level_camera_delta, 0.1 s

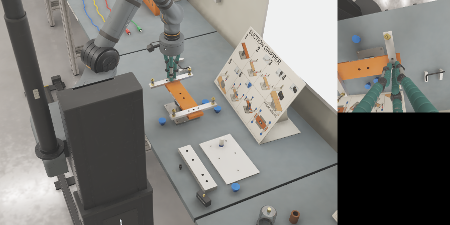R 16 1155 1490, 0 100 0, -84 0 54, 11. Base. Camera 1273, 0 67 74, 100 0 0

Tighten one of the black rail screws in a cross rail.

R500501500500558500489
